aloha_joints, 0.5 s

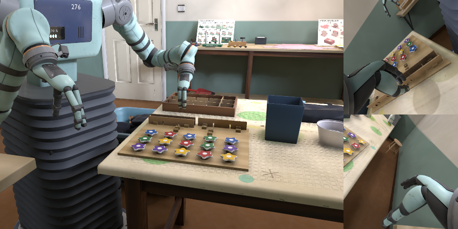R joints 24 15 -6 140 70 -151 83, 420 -197 171, 0 0 -100, 100 0 0, 81, tips 13 -10 103, 18 89 104, 3 89 105. L joints -5 47 5 128 92 -83 -8, 351 285 70, 2 -1 -100, -59 81 -2, 12, tips 13 -28 104, 18 -52 106, 4 -52 105. Torso joints 192. Base. Camera 936 -476 364, -61 73 -32, 77 64 0
[-0.092, 0.821, 0.081, 2.228, 1.599, -1.452, -0.144, 0.14, 0.013, -0.028, 0.104, 0.018, -0.052, 0.106, 0.004, -0.052, 0.105, 0.411, 0.254, -0.113, 2.448, 1.214, -2.638, 1.452, 1.00, 0.013, -0.010, 0.103, 0.018, 0.089, 0.104, 0.003, 0.089, 0.105, 0.192, 0.000, 0.000, 0.000]

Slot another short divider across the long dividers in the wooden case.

[0.036, 0.798, -0.108, 2.240, 1.573, -1.516, -0.148, 0.14, 0.013, -0.028, 0.104, 0.018, -0.052, 0.106, 0.004, -0.052, 0.105, 0.414, 0.249, -0.109, 2.452, 1.223, -2.652, 1.458, 1.00, 0.013, -0.010, 0.103, 0.018, 0.089, 0.104, 0.003, 0.089, 0.105, 0.191, 0.000, 0.000, 0.000]
